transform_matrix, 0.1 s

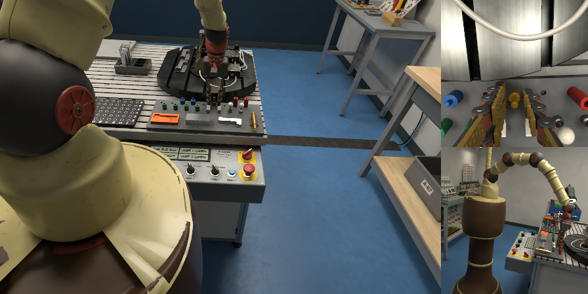R 635 -339 938, 0 0 -100, -22 -97 0, 26. Base. Camera -250 -154 1505, 72 -18 -67, -21 -98 4
matrix: 0.975 -0.222 0.001 0.635 -0.222 -0.975 0.004 -0.339 0.000 -0.004 -1.000 0.938; gripper: 0.026
base: 0.000 0.000 0.000

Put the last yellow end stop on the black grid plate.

matrix: 0.975 -0.221 0.000 0.635 -0.221 -0.975 0.004 -0.339 -0.001 -0.004 -1.000 0.938; gripper: 0.000
